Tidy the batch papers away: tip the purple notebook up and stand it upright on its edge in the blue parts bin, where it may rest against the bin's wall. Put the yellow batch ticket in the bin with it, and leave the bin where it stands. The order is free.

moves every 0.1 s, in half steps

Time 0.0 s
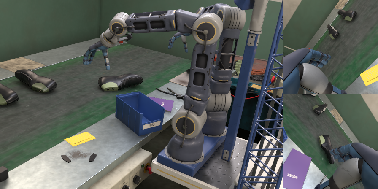C523 R559618697500600500414500551081t513490603i518589604m503590605r489590602e599557608 L468612586500600500586500449081t513510603i518411604m503411605r489410602e566557548

R502498498t500501500i500499500m500499500r500499500 L502498498
R493504491502496498500t500511501i500488501m500488500r500488500
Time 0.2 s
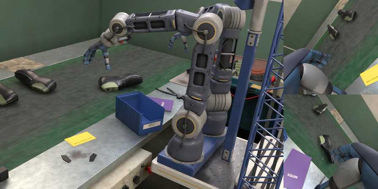C523 R559618697500600500414500551081t513491604i518588605m503589605r489589602e599557608 L468612586500600500586500449081t513510603i518411604m503411605r489410602e566557548

R481512481505490493500i500486501
R467522466510482489500t500514501i500487501m500488500r500489500
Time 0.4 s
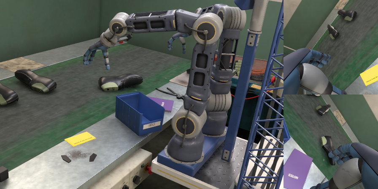C523 R556620695504600503412502547066t513499604i518577605m503579605r489579602e599557607 L468612586500600500586500449081t513510603i518411604m503411605r489410602e566557548

R456530459512476486500t500512500i500489500m500488500r500489500
R449534451515472484500t500512500i500489500m500488500r500488500
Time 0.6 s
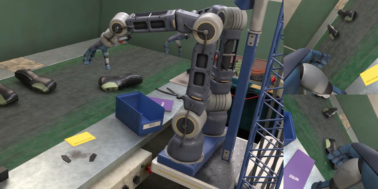C523 R551623690509599508408505538053t513506605i518571606m503573605r490574602e599557606 L468612586500600500586500449081t513510603i518411604m503411605r489410602e566557548

R445534449515470484500t500511500i500490500m500488500r500489500
R446536447515470482500t500506500i500498500m500499500
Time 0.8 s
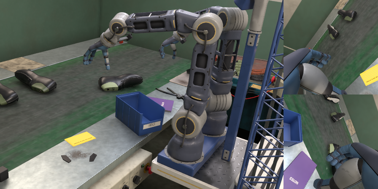C523 R545627685514598515404509527040t513513605i518565606m503566605r490567602e599557604 L468612586500600500586500449081t513510603i518411604m503411605r489410602e566557548

R446538447515470482500t501517497i500493499m500496499r500496500
R445538449513470484500t500503499i500496499
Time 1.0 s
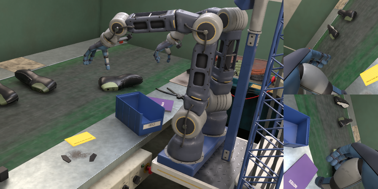C523 R539632679518596522403515517032t513520604i518563605m503566605r490565602e599557603 L468612586500600500586500449081t513510603i518411604m503411605r489410602e566557548

R445536449513468484500t501513497i500489498m500492499
R446536447513468484500t500494501i500502500m500498500
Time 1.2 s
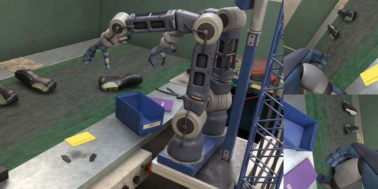C523 R532636674521593529402521506024t513523603i518558604m503562604r490564602e598557604 L468612586500600500586500449081t513510603i518411604m503411605r489410602e566557548

R446536447513468484500m500500501
R447538449511468483500t499492502
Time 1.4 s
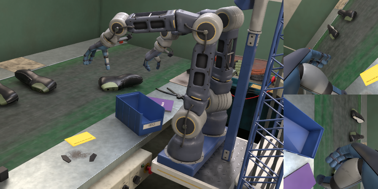C523 R526640669524590536404527495032t513518604i518562605m503562605r490564602e596557606 L468612586500600500586500449081t513510603i518411604m503411605r489410602e566557548

R447538449511468483500
R447538449510468485500
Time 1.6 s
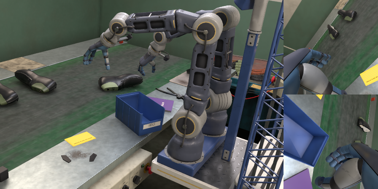C523 R520644664524587543407533485035t513516605i518563605m503563605r490564602e593557609 L468612586500600500586500449081t513510603i518411604m503411605r489410602e566557548

R447538449510468485500
R448536447510468485500
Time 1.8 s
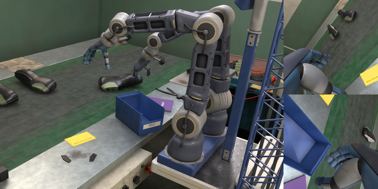C523 R514648659524584549412540475035t512515605i518563605m503563605r490564602e590558613 L468612586500600500586500449081t513510603i518411604m503411605r489410602e566557548

R448536447510468485500
R447538449508466485500
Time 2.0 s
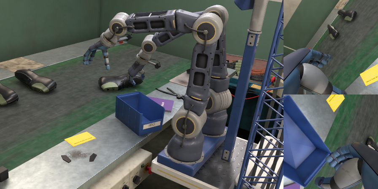C523 R508652653522581555418546466035t512515605i518563605m503563605r490564602e585559617 L468612586500600500586500449081t513510603i518411604m503411605r489410602e566557548

R447538449508466485500
R447538449508466485500
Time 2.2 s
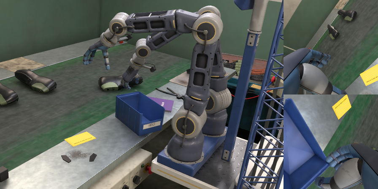C523 R502657648519578560425551458035t512515605i518563605m503563605r490564602e579560621 L468612586500600500586500449081t513510603i518411604m503411605r489410602e566557548

R447536449506466485500
R449536449506466485500
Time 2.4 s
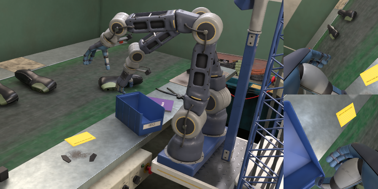C523 R496661643516575564435557450035t512515605i518563605m503563605r490564602e571563624 L468612586500600500586500449081t513510603i518411604m503411605r489410602e566557548

R451538450506466487500e433530524
R449538449506466487500
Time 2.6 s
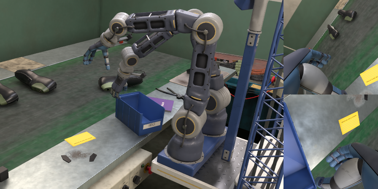C523 R490665637512573568445561443035t512515605i518563605m503563605r490564602e564566626 L468612586500600500586500449081t513510603i518411604m503411605r489410602e566557548

R449536451506466487500
R449536449506466487500
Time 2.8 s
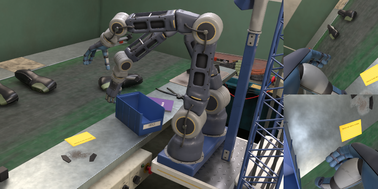C523 R484669632507571570456565439035t512515605i518563605m503563605r490564602e556570628 L468612585500600500586500449081t513510603i518411604m503411605r489410602e566557548

R449538449504466486500
R449538451504464486500
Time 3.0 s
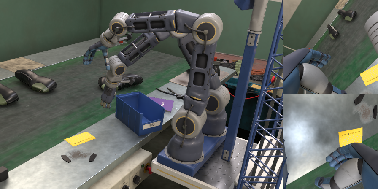C523 R478674627501569572468568435035t512515605i518563605m503563605r490564602e549575628 L468612586500600500586500449081t513510603i518411604m503411605r489410602e566557548

R449536451504464488500
R449536451502466488500
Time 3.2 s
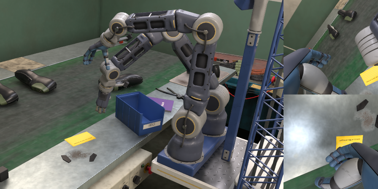C523 R472678622494569573480570432035t512515605i518563605m503563605r490564602e542580628 L468612585500600500586500449081t513510603i518411604m503411605r489410602e566557548

R449536451502466488500
R449536451502464488500
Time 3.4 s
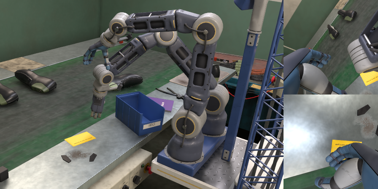C523 R466682617488569572493572431035t512515605i518563605m503563605r490564602e535586627 L468612585500600500586500449081t513510603i518411604m503411605r489410602e566557548

R449536451502464488500 L502498500
R451536452502464488500
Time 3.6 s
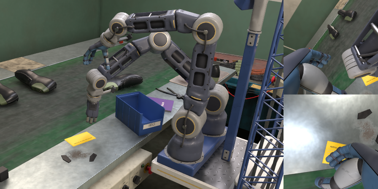C523 R460686611482569570506572431035t512515605i518563605m503563605r490564602e529593626 L468612586500600500586500449081t513510603i518411604m503411605r489410602e566557548

R451536452502464488500
R452536456500466490500
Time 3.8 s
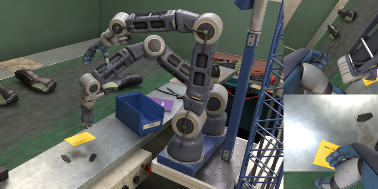C523 R454690606476570568518572433035t512515605i518563605m503563605r490564602e523600623 L468612586500600500586500449081t513510603i518411604m503411605r489410602e566557548

R456538461499470492500
R468538471501478494500
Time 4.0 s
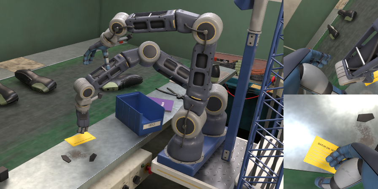C523 R449695602472571565528571435035t512515605i518563605m503563605r490564602e519607621 L468612586500600500586500449081t513510603i518411604m503411605r489410602e566557548

R486538484500488498500
R497526495500496500500
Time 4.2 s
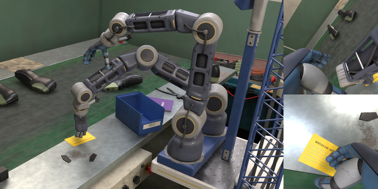C523 R448699601470571564530571436035t512515605i518563605m503563605r490564602e516611619 L468612586500600500586500449081t513510603i518411604m503411605r489410602e566557548

R502510500
hold
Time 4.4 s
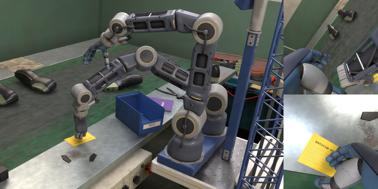C523 R448699601470571564530571436035t512515605i518563605m503563605r490564602e516612619 L468612586500600500586500449081t513510603i518411604m503411605r489410602e566557548

R502498500
hold
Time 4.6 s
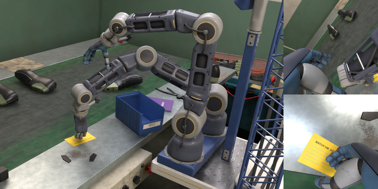C523 R448699601470571564530571436035t512515605i518563605m503563605r490564602e516612619 L468612586500600500586500449081t513510603i518411604m503411605r489410602e566557548

R502504498
R504512499
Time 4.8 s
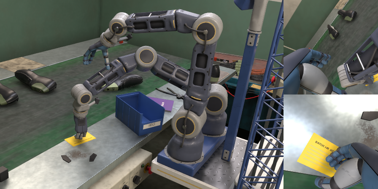C523 R448700601470571564530571436035t512515605i518563605m503563605r490564602e516612619 L468612586500600500586500449081t513510603i518411604m503411605r489410602e566557548

R506516499
R506516501
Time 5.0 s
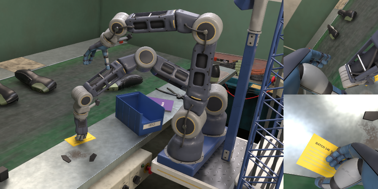C523 R449702601470571564530571436035t512515605i518563605m503562605r490564602e515613619 L468612586500600500586500449081t513510603i518411604m503411605r489410602e566557548

R519512497
R542506492
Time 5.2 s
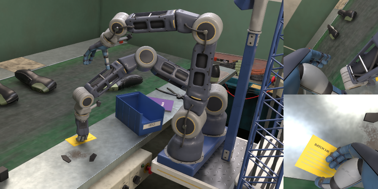C523 R451703600470571564530571436032t512515605i518562605m503558604r490564602e516612619 L468612586500600500586500449081t513510603i518411604m503411605r489410602e566557548

R560504489m500506501e517468511
R571502487m500507501
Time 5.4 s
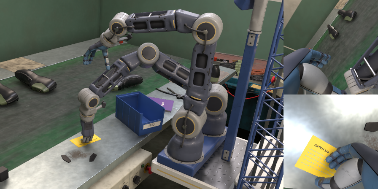C523 R457703599469571564530571436032t512515605i518562605m503557604r490564602e518608620 L468613586500600500586500449081t513510603i518411604m503411605r489410602e566557548

R575502486m500509501
R576502484i500502501
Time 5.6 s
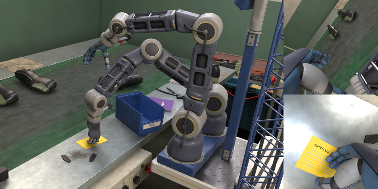C523 R465703597469571564530571436032t512515605i518562605m503558604r490564602e520603621 L468612586500600500586500449081t513510603i518411604m503411605r489410602e566557548

R575504486m500510502
R575504486m500511502
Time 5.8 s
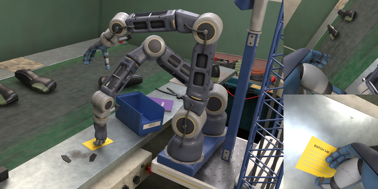C523 R473703595469571564530571436032t512515605i517562605m503559604r490564602e523599620 L468612586500600500586500449081t513510603i518411604m503411605r489410602e566557548

R577504484
R578504482m501512502
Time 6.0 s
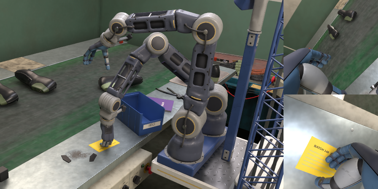C523 R480703593469571564530571436033t512515605i517562606m503559604r490564602e525595618 L468612586500600500586500449081t513510603i518411604m503411605r489410602e566557548

R569504473m501513502
R559504459i501503500
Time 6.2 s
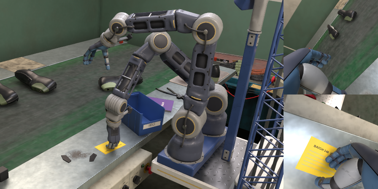C523 R487703590469571564530571436033t512515605i518562606m504560605r490564602e528592616 L468612586500600500586500449081t513510603i518411604m503411605r489410602e566557548

R547504445m501514502
R534504437
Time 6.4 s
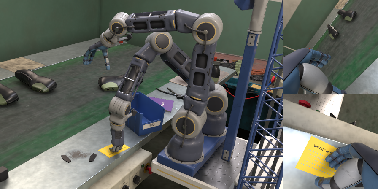C523 R491703584469571564530571436034t512515605i518563605m504560605r490564602e528590612 L468612586500600500586500449081t513510603i518411604m503411605r489410602e566557548

R524504437m500515502
R519504446
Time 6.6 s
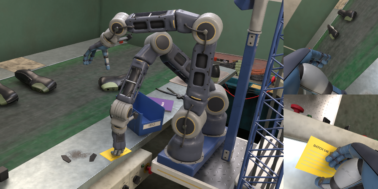C523 R493703577470571564530571436034t512515605i518563605m504561605r490564602e528591608 L468612586500600500586500449081t513510603i518411604m503411605r489410602e566557548

R514490466i499502500m499516501
R508468485
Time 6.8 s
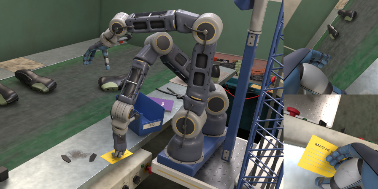C523 R494701574470571564530570436040t512515605i518565605m504570606r490564602e528591605 L468613586500600500586500449081t513510603i518411604m503411605r489410602e566557548

R520460489508500503500i499499500e521476493
R545466483517500509500m500495500
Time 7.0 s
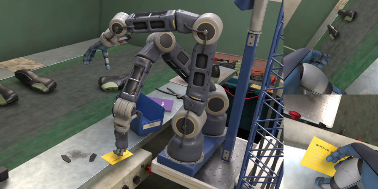C523 R497697573469568566529573438042t512515605i517564605m503576606r490564602e530588605 L468612586500600500586500449081t513510603i518411604m503411605r489410602e566557548

R562484477524500512500i500498500m500489499
R567502476526500512500m500489499
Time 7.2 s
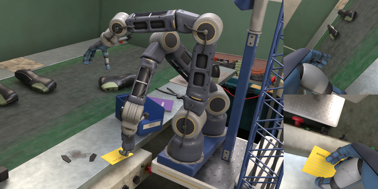C523 R504696571466560572525580446038t512515605i517563605m503568606r490564602e534585598 L468612586500600500586500449081t513510603i518411604m503411605r489410602e566557548

R558510479523500510500m500493499
R545508485517500509500
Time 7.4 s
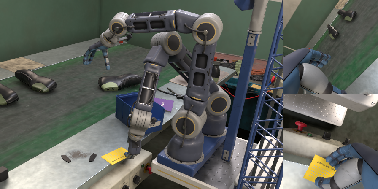C523 R509697569464553577523585452036t512515605i517563605m503564605r490564602e535585591 L468612586500600500586500449081t513510603i518411604m503411605r489410602e566557548

R528506492509500506500
hold
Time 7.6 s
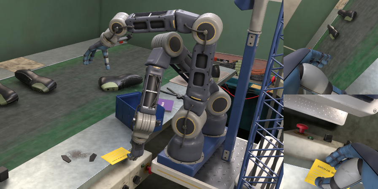C523 R511697568463550578521587455035t512515605i517563605m503563605r490564602e536586587 L468612586500600500586500449081t513510603i518411604m503411605r489410602e566557548

hold
hold
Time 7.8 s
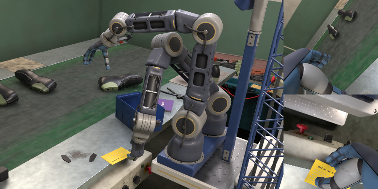C523 R511697568463550578521587455035t512515605i517563605m503563605r490564602e536586587 L468612586500600500586500449081t513510603i518411604m503411605r489410602e566557548

hold
R502498498
hold
R502496498
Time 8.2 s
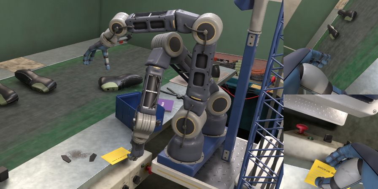C523 R511697568463550578521586455035t512515605i517563605m503563605r490564602e536586587 L468612586500600500586500449081t513510603i518411604m503411605r489410602e566557548

hold
R502498498
hold
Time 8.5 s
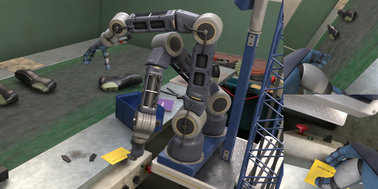C523 R512697568463550578521586455035t512515605i517563605m503563605r490564602e536585587 L468612586500600500586500449081t513510603i518411604m503411605r489410602e566557548

R502504498502498500500
R502522498504494501500
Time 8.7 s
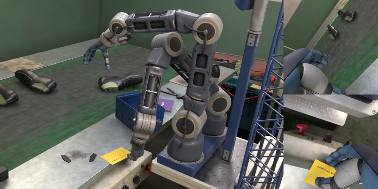C523 R512697568462550578522587455035t512515605i517563605m503563605r490564602e536586586 L468612586500600500586500449081t513510603i518411604m503411605r489410602e566557548

R502538498508490503500
R503546496515492508500
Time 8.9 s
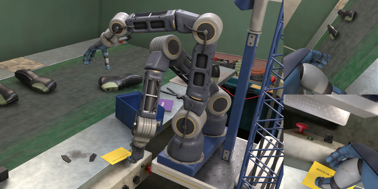C523 R511702568459547578522588458035t512515605i517563605m503563605r490564602e534589583 L468612586500600500586500449081t513510603i518411604m503411605r489410602e566557548

R500546500518496511500
R494536513517498511500
